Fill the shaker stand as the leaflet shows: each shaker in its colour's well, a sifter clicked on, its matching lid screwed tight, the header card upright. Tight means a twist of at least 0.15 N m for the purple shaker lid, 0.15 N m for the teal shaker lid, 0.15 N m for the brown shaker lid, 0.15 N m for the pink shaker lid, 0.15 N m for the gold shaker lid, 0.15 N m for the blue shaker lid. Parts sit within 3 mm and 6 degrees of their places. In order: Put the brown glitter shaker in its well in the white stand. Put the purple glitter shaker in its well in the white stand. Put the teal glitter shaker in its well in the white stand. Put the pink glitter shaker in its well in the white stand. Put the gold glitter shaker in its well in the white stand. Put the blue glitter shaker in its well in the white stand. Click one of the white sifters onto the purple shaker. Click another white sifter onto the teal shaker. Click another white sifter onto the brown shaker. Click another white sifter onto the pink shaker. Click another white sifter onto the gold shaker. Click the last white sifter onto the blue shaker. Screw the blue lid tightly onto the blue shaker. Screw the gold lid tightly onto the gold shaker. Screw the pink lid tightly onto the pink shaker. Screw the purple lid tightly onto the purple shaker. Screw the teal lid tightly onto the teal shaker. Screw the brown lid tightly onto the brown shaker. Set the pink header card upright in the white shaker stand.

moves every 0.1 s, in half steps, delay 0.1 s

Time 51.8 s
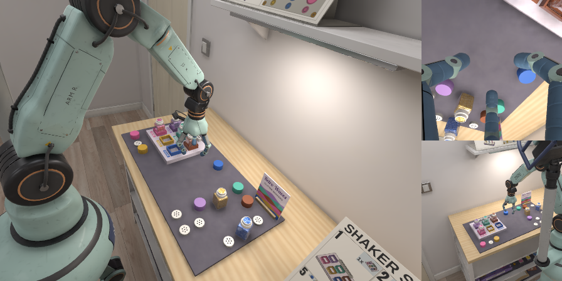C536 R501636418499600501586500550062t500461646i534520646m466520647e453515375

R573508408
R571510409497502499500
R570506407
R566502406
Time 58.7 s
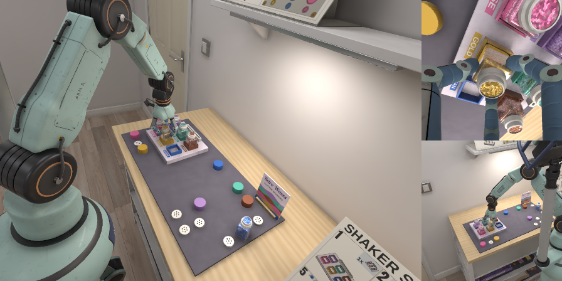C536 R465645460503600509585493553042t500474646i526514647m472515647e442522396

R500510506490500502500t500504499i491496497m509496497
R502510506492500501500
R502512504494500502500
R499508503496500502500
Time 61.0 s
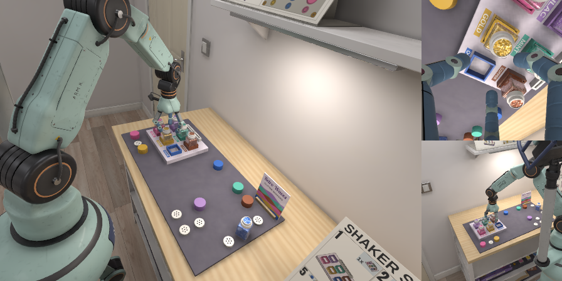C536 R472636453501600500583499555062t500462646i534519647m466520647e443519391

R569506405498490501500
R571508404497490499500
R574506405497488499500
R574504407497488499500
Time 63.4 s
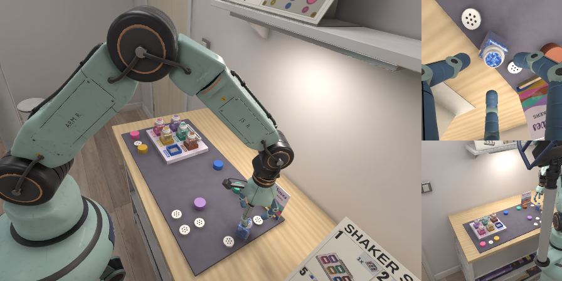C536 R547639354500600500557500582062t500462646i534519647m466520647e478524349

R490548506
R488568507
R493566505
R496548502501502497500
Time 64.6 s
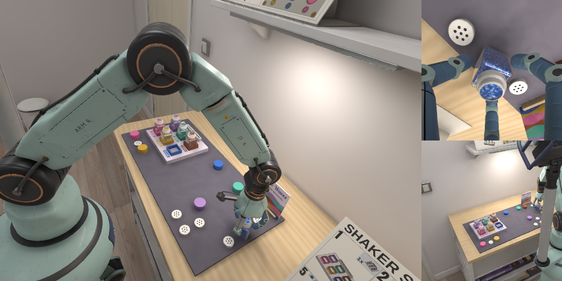C536 R544654355500600500557500582054t500465646i530517647m469518647e483529350

Rt500504501i495497500
Rt500505500i495497500
Rt500506500i495497500
Rt500506500i495497500
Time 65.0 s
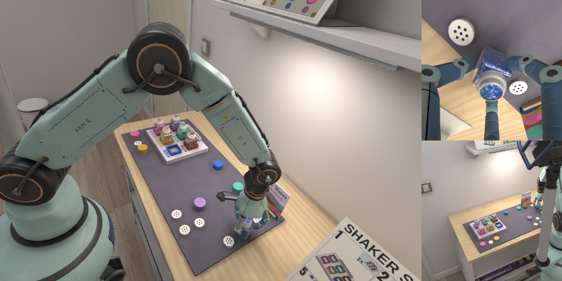C536 R544654355500600500557500582048t500470647i525514647m467519647e483529350

Rt500506500i500500499
Rt500501499i498499499m501499499
Rt500504498i494497497m506497498
Rt500505498i491495497m510494498
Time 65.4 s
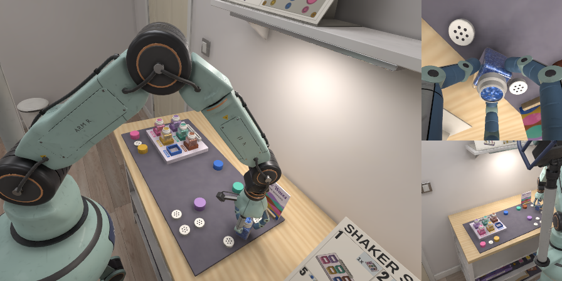C536 R544654355500600500557500582044t500475647i523513646m467519647e483529350

Rt500506498i491495497m510495498
hold
hold
R487482521
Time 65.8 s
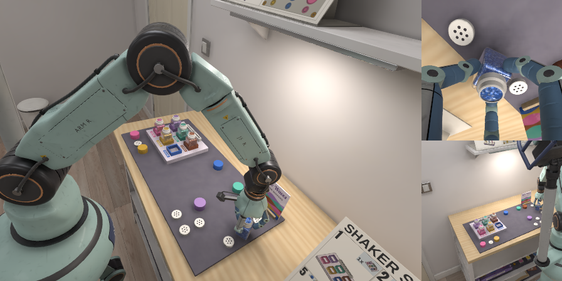C536 R544654355500600500557500582041t500476646i522512646m468518646e483529350

R469464545500502500500
R445462572500508500500
R430472593500510500500
R426482604500512500500
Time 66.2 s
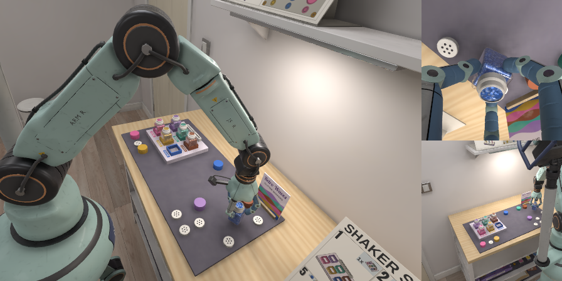C536 R536648366500600500560500580041t500476646i522512646m468518646e477524354

R424488606501514502500
R423490607501516502500
R421488608503516501500
R421490608503516501500i491497497
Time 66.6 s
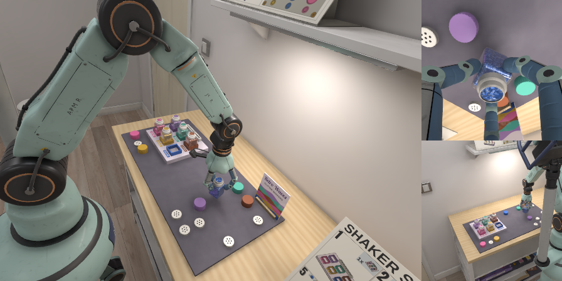C536 R519645389501600499568500573041t500476646i522512646m468518646e467518364

R423492607501516502500
R424490606501518502500
R423484609503518501500
R423486609503516501500
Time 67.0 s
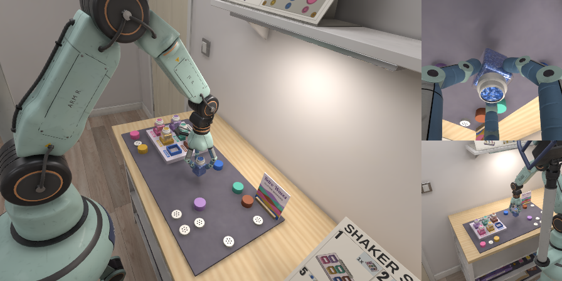C536 R502643413501600499577500564041t500476646i522512646m468518646e458516373

R424490606501514502500
R423494603501514502500
R421496599503512501500
R433504584503508501500
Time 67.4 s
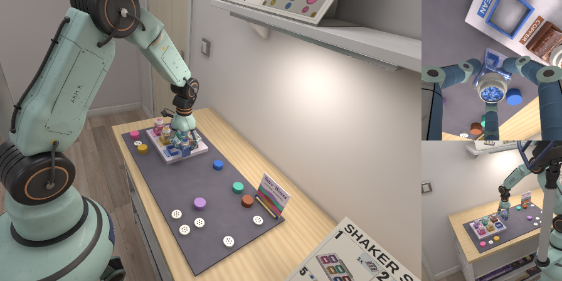C536 R486640435501600499583500555040t500476646i522512646m468518646e450517383

R449510566501506502500
R474508537
R492502512i490498497
hold
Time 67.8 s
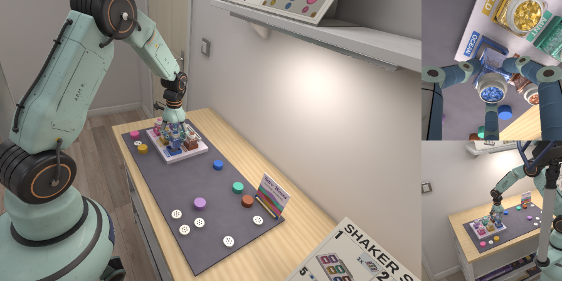C536 R476642447500600499585500552040t500476646i522512646m468518646e447520390

hold
R500500500503500501500
R498502496506502498500
R496504491511502495500
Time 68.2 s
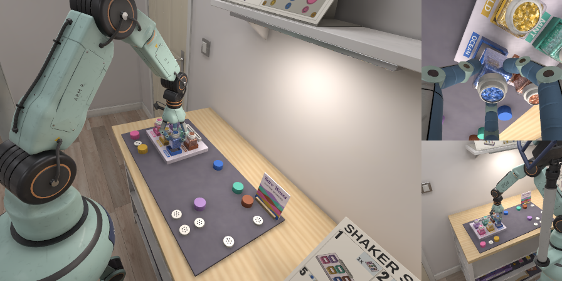C536 R476642447500600501585499552040t500477646i521512646m468518646e447520390

R494504490513502495500
R494504490511502495500
R494506491509502496500
R497506493506500498500
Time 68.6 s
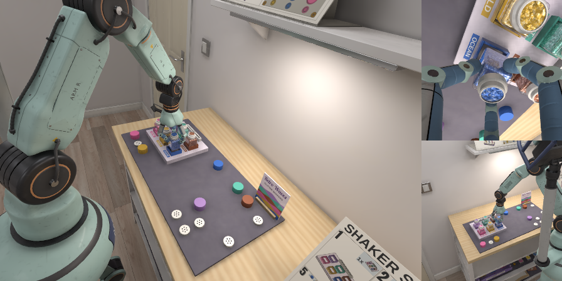C536 R475643445504599509586492550040t500477646i521512646m468518646e445517387

R499504492
R498502490
R498506494
R498510501496500502500
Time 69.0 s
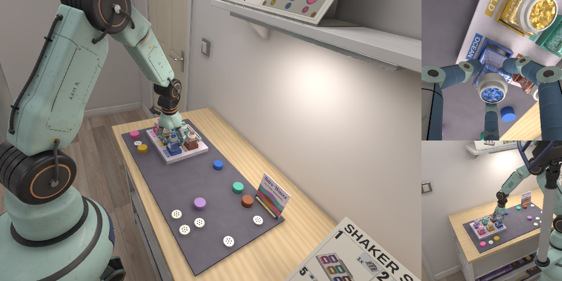C536 R475644443504599511586490550040t500477646i521513646m468518646e445516385

R500514504493500503500
R502514504490500502500t500502499i490496496m510495497
R502514504488500503500t500501500
R500498500500500500500
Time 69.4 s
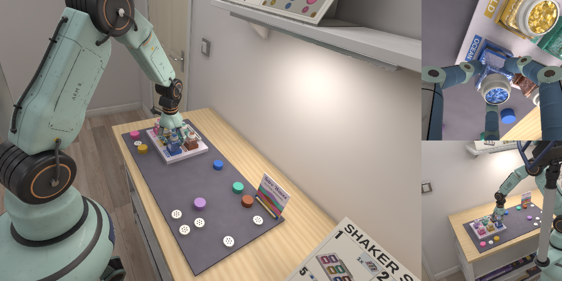C536 R475645444504600506586494551040t500478645i523513646m470518646e446518388

Rm508497499
hold
Rm509498498
R500502500
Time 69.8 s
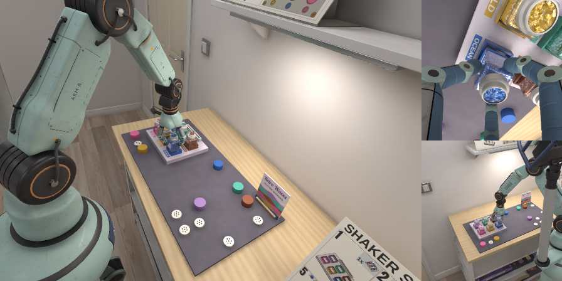C536 R475645444504600507586493551040t500477646i522513646m469517646e446518388

hold
hold
R499494498m509497498
R497486499
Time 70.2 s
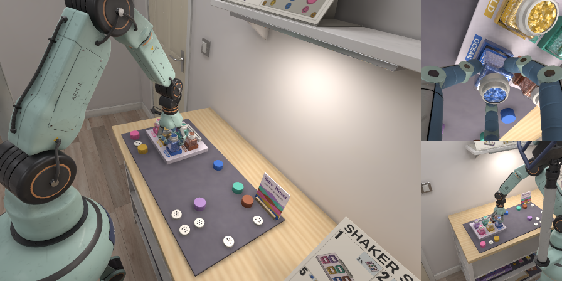C536 R475645444504600507586493551040t500477646i522513646m469518646e446518388

R501482502494500502500i489497496
R505488507486502503500
R505494507486502503500
R502498504
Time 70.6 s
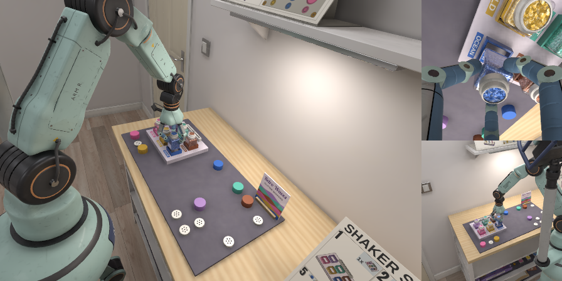C536 R475642445502600501586498550040t500477646i522512646m469517646e445518388

hold
hold
hold
R499504498509500496500m510498497
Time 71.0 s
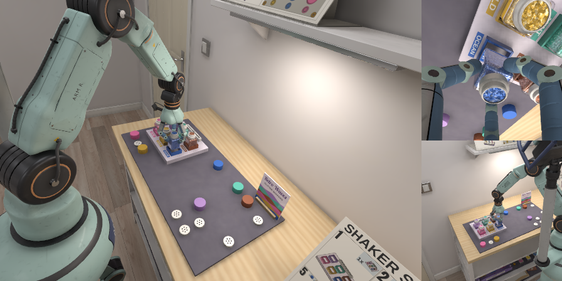C536 R475642445502600500587499550040t500477646i522512646m469517646e446519389

R498508494523500493500
R497508493526500494500t500502499
R498508494516500496500m509498498
R499506498506500498500
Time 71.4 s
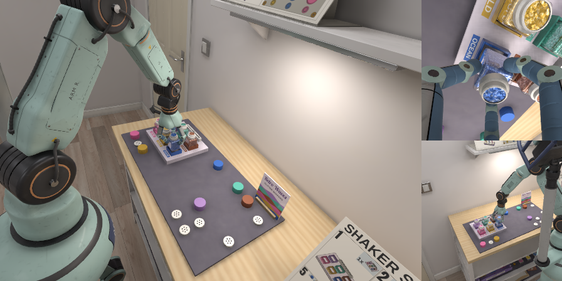C536 R475644444505599513586489549040t500477646i522512646m469518646e445516386

R498506496
R500506494i488497496m510498498
R500506496
R500506500496500502500
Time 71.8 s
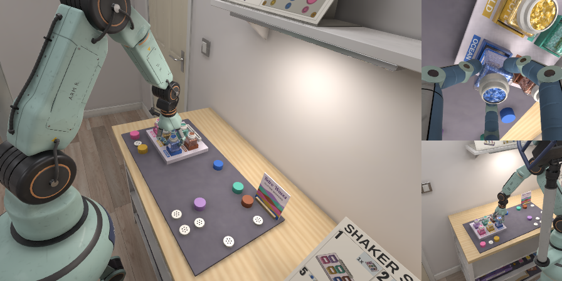C536 R475645443506599515586487549040t500477646i522512646m469518646e445516385

R502508504493500503500t500501500
R502510506490500502500
R503512507488500503500
R501510508490500502500
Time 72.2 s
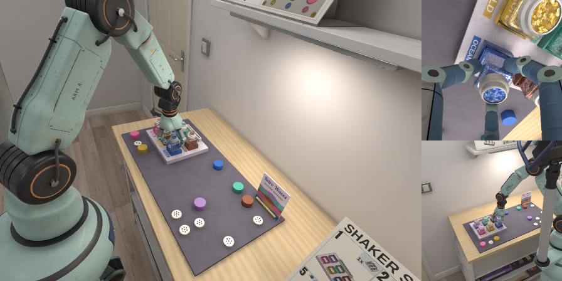C536 R475647444504599509586492550040t500477646i522512646m469518646e446518388

R500510506492500501500
R500508504494500500500
R501506502
hold
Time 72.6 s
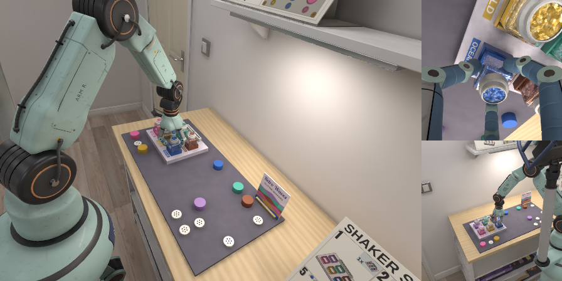C536 R475649445503600503586495550040t500477646i522512646m469518646e447521391

R500500500
hold
Ri491498497m508499498
Rt500501500i496499499m503499500
Rt500499500i501500500m499500500
Rt500497500i503502500m498501500
Rt500495500i504503500m496503500
Rt500486500i511507500m491506500
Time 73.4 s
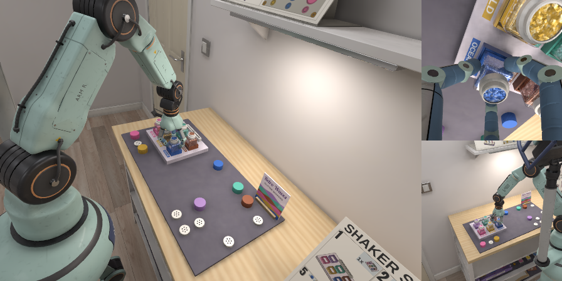C536 R475649445503600503586495550043t500476646i524513646m467518647e447521392

Ri509506500m493505500
Rt500491500m498501500
R500498500m504498500
R500472500m506497500
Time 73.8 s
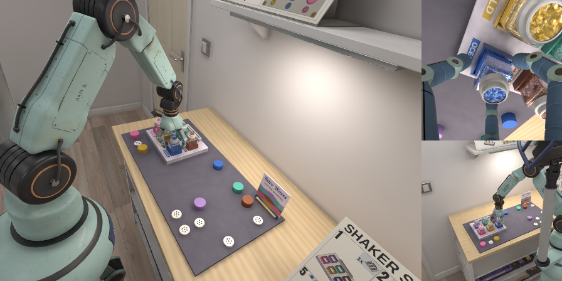C536 R475649445503600504586495550065t500462646i533519646m461523647e447521392

R501444497
R504430472
R510434440498500501500m501499500
R518466411
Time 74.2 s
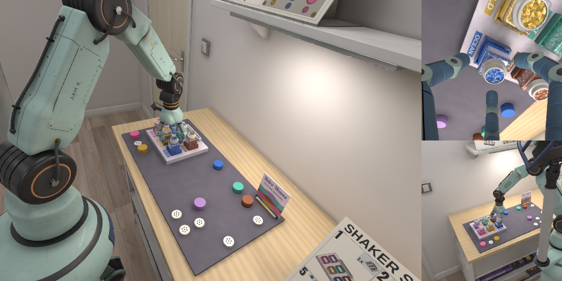C536 R475639443503600504586495550062t500461646i534520646m466520647e444516385

R522504390497498503500
R523524383
R525528380496498502500
R524528378
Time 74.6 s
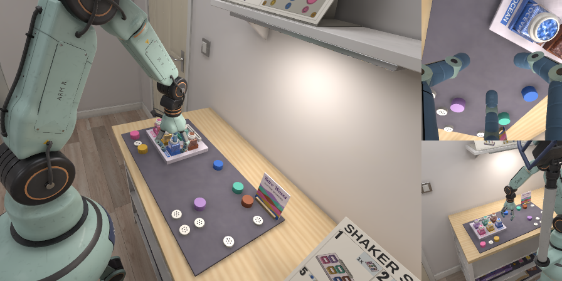C536 R480637421502600503586497551062t500461646i534520646m466520647e444510373

R523526376496498502500
R524526374
R523528376
R524528378496498502500
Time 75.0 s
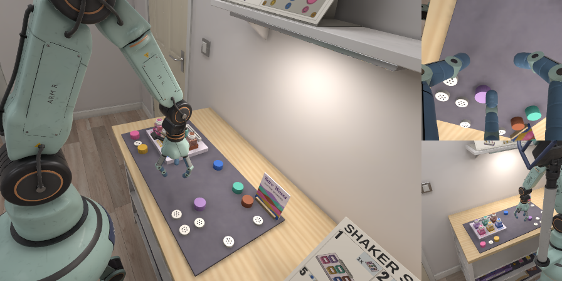C536 R485643394501600502585499552062t500461646i534520646m466520647e447508363

R522530383
R516540412
R510550444
R505538474
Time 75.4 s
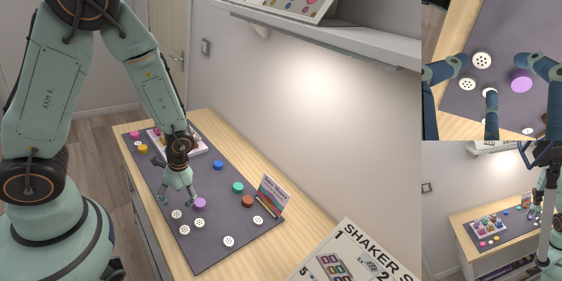C536 R489650370499600501585500553062t500461646i534520646m466520647e454509357

hold
hold
R500500500
R500502500t500504500i496498500m504498500
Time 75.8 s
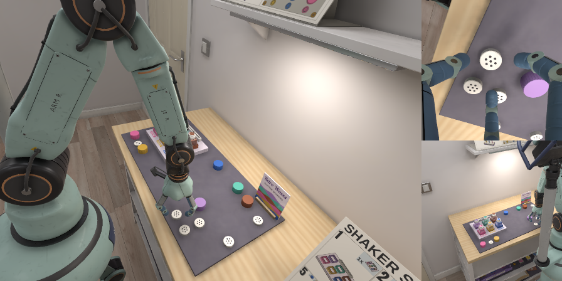C536 R490655367500600501585500553062t500461646i534520646m466520647e459512357

R500516500
R498532501t500505500i496498500m504497500
R498538501t500504500i496498500m504498500
R498534501i496498499m504497499
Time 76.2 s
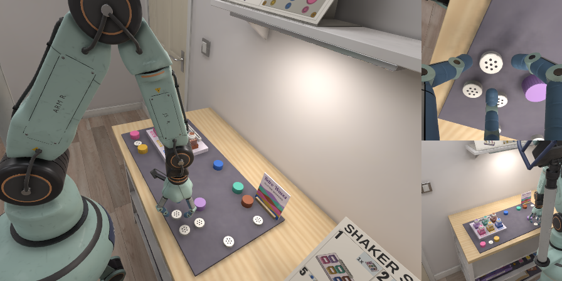C536 R490658367500600500585500553054t500465646i530518646m470518647e462514358

R500522500i498499500m502499500
R500508500t500503499i497498499m504498499
Rt500500501i500500501m500501501
Rt500500501m499501501
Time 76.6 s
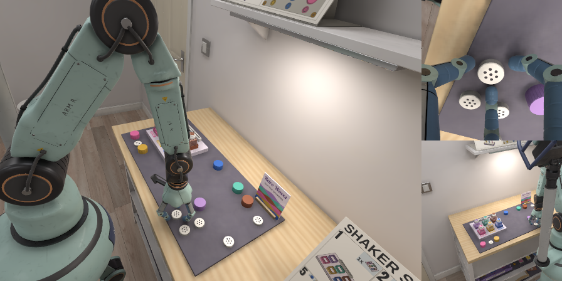C536 R490663367500600500585500553046t500468646i527516646m473515646e466517360

Rt500503501i498498501m503498501
Rt500505500i496497500
Rt500506500m504497500
Rt500506500i495497500m505497500
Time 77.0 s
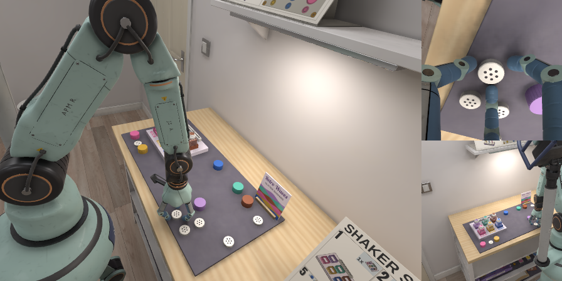C536 R490663367500600500585500553042t500471647i525514647m474515647e466517360

Rt500506500i496498500m506497500
Rt500506499i496498500m506497499
Rt500506500i495498500m507496499
Rt500503500i495497500m504498499
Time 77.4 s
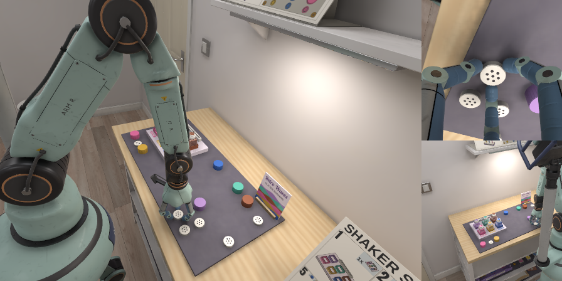C536 R490663367500600500585499553033t500479647i521512647m476514648e466517360

Rt500505498i493496497m510494496
Rt500511494i486491492m518490492
Rt500516491i480488487m524486487
Rt500515492i481489489m523487488
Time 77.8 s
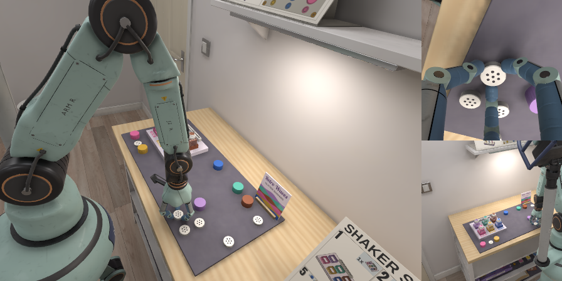C536 R490663367500600500585500553029t500481647i519511647m477513647e466517360

hold
Ri481490490
hold
hold
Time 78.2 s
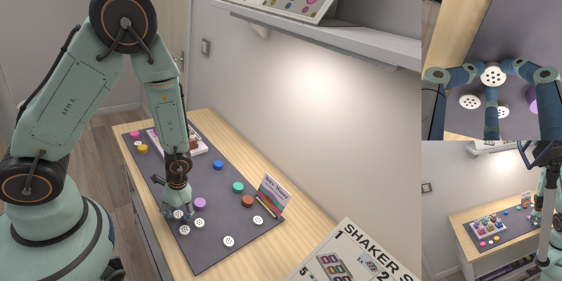C536 R490663367500600500585500553028t500482646i518510646m477513647e466517360

hold
R499468498
R498430501
R494400517
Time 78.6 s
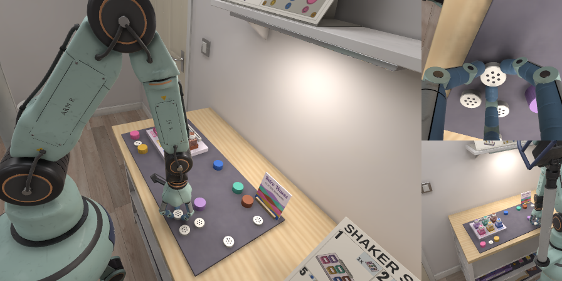C536 R490660367500600500585500553028t500482646i518510646m477513647e464515359

R491392541i481491489
R488410576
R485444607
R485474627
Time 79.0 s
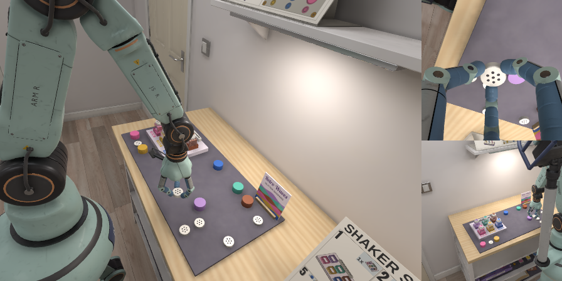C536 R488639375501600500585499553028t500482646i518510646m477513647e443505355

R484494632
R481502629
R478502628
R480498627
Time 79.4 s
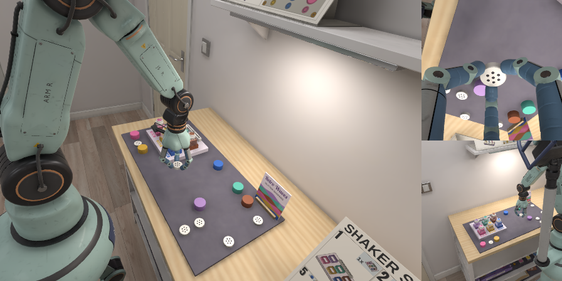C536 R484636402500600499585500553028t500482646i518510646m477513647e443507365

R484496630
R484498630
R479502634
R479504634i480491490m523488489
